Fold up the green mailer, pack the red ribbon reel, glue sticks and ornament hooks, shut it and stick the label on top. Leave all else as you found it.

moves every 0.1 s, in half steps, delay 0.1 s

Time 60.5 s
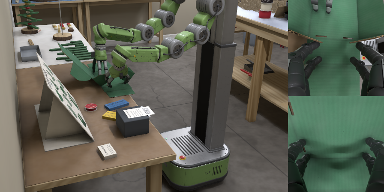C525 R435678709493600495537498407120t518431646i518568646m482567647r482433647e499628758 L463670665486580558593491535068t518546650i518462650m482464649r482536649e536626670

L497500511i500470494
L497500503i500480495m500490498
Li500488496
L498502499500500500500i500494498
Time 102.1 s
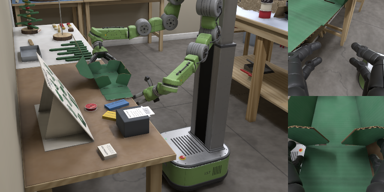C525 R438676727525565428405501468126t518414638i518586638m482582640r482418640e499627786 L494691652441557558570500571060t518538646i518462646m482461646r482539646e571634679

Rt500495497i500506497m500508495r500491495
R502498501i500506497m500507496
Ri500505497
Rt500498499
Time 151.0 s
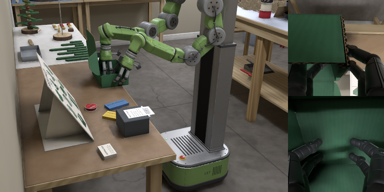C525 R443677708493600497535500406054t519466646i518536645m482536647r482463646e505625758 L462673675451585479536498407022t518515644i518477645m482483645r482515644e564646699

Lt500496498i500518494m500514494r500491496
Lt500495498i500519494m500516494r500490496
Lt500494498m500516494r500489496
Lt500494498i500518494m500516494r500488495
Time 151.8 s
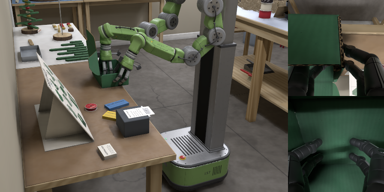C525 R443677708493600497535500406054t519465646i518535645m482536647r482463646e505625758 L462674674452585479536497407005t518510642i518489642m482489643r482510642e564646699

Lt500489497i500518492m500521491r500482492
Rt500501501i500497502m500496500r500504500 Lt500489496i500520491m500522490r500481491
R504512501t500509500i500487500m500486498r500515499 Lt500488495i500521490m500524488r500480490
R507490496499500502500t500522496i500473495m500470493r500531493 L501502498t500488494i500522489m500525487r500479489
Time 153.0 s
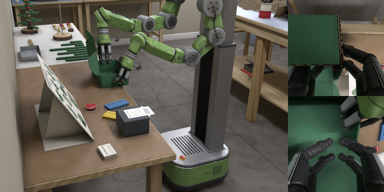C525 R447652689508590458532457415010t518488646i518513646m482512646r482489646e501615759 L462674673452585478536497407003t518509643i518490643m482490644r482509643e565646699

Rt500505500i500495500m500495500r500505500 Lm500532480r500470481
R502500501498500499500t500505500i500494500m500495500r500505500 Lt500480488i500531480m500533479r500469480
Rt500505500i500494500m500495500 Li500532479m500534478r500468480
Rt500513494i500481491m500482491r500518491
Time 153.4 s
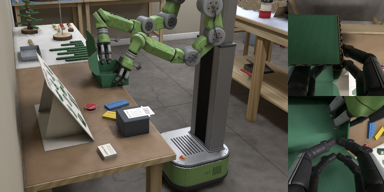C525 R447651687511586451530450419000t518493647i518508647m482508647r482494647e501617761 L462674673452585478536497407003t518509643i518490643m482490643r482509643e565646699

R505506482498498499500t500524485i500466477m500466477r500534477
R513512450493498498500t500529481i500460470m500460470r500540470
R517514430491500496500t500530479i500458467m500458467r500542466
R518516428488500495500
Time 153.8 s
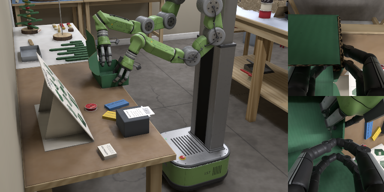C525 R448653680513584448530447421000t518496646i518505646m482505646r482496646e500617758 L462674674452585478536497407003t518509643i518490643m482490643r482509643e565647699

R515516445491500496500t500529480r500541467
R512516469496500499500
R507518488
R504522499
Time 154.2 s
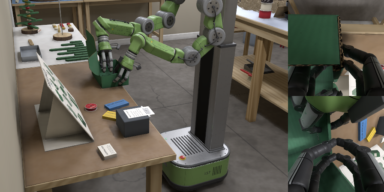C525 R451656669515582444529442424000t518496646i518505646m482505646r482496646e500617754 L462674674452585478536497407003t518509643i518490643m482490643r482509643e565647699

R501524504
R499522502
R501524502i500458467
R501532504
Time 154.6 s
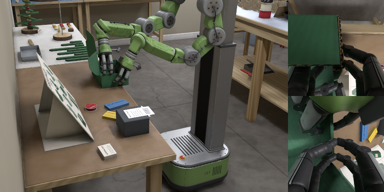C525 R451659669515581443529442424000t519498645i518507647m482505646r482496646e500618754 L462674674452585478536497407003t518509643i518490643m482490643r482509643e565646699

R501534504
Rt500526482i500456466r500540469
Rt500525483r500539469
hold
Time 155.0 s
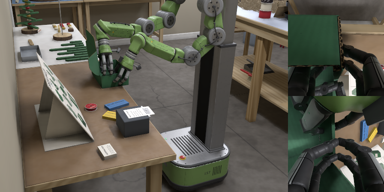C525 R451660669514581443530441425000t519500644i518508647m482507647r482498645e500619754 L462674674452585478536497407003t518509643i518490643m482490644r482509643e564646699

hold
Lt500485492i500526484m500527484r500475486
Lt500489494i500521488m500522488r500481490
Rm500456466 Lt500492496i500517491m500518492r500484493
Lt500493498i500515493m500515494r500487495
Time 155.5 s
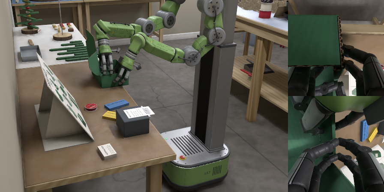C525 R451660669514581443530441425000t519501643i518509647m482507647r482498645e500619754 L462674674452585478536497407003t518509643i518490643m482490644r482510643e564646699

Lt500495498i500512494m500513495r500489496
Li500511495m500511495r500490496
Lt501496498i500510495m500510495r500490496
Li500509496m500509496r500491497
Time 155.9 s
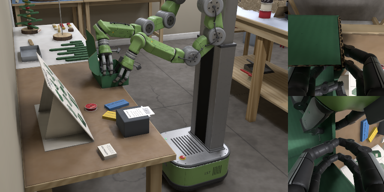C525 R451660669514581443530441425000t519501643i518509647m482507647r482499645e500619754 L462674674452585478536497407005t518510644i518489643m482490644r482510644e564647699

Lt500497499i500508496m500508496r500492497
hold
hold
Lm500508497r500493497
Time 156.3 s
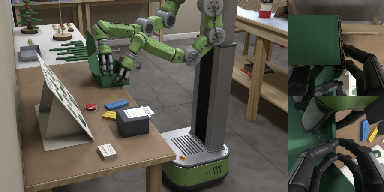C525 R451660669514581443530441425000t519501643i518509647m482507647r482499645e500619754 L462674674452585478536497407005t518510644i518489644m482490644r482511644e564647699

R504524501 Lt500492496i500515492m500515493r500486493
R504512499 Lt500483490i500527483m500528483r500473484
R504500501 Lt500478487i500533477m500534477r500467479
R504484501
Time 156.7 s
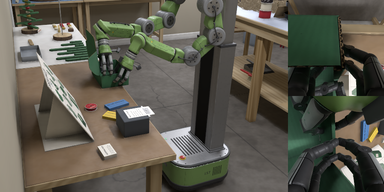C525 R451660669515581443529442424000t519500644i518508647m482507647r482498645e500619754 L462674674452585478536497407003t518509643i518490643m482490644r482510643e564647699

R502472508 L500500500
R498462521501500502500t500526481 L491498496
R495464541505500503500 L481498493
R490470559512500505500 L474498491
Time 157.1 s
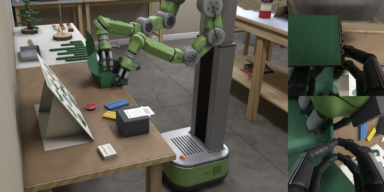C525 R450654672514582444530443423000t519499645i518507647m482507647r482498645e500617755 L460674673452585478536497407003t518509643i518490643m482490644r482509643e564646699

R486476573516500506500 L472498489500502500500t501483491i500528483m500529483r500473485
R487480577516498506500e499494523 L469498488t501488494i500522488m500523488r500480490
R475482578519500507500e491488517 L469498488t500487494i500523487m500524487r500478489
R435486577523502508500e465468508 L474498491500502500500t500484492i500527484m500528484r500474486
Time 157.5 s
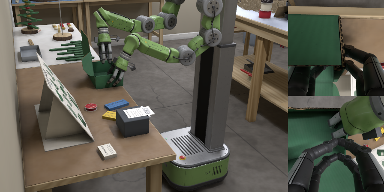C525 R447649688510588454532453418000t519499645i518507647m482507647r482498645e501616760 L454674670452585479535497406003t519509643i518490643m482490644r482510643e558645698

R413488567523504508500e448456499 L479496492t500484492i500525485m500527485r500475487
R445492539e464472498 L486492494501500502500t500486493i500523487m500524487r500478488
R483496513e487490500 L494486495501498502500t500492496i500514493m500515493r500487494
R501498504502500501500e498498499 L502486499t500498499i500504499m500504499r500496499
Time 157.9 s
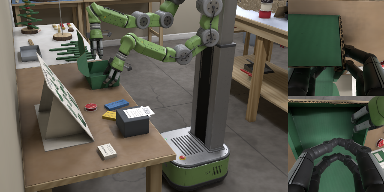C525 R434648699506593464532464412000t519499645i518507647m482507647r482498645e494610761 L449673668452585480534497406003t518510643i518490643m482490644r482510643e553643696

Re498500499 Lt500501500i500499500m500500499r500501500
R504498501 Lt500501500m500499500r500501500
Lt500502500i500499499m500499499r500501499
Lt500502500i500498500m500499500r500502500
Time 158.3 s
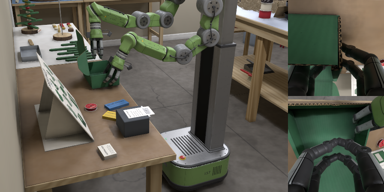C525 R434647699505594465532465412000t519499645i518507647m482507647r482498645e494610761 L450672668451585479535497406008t518512644i518488643m482488645r482512644e553643696

Lt500508501i500492501m500492500r500508501
L502498501t500509502i500491502m500491501r500510502
Lt500508502i500492502m500491501r500509502
Li500495502m500495502
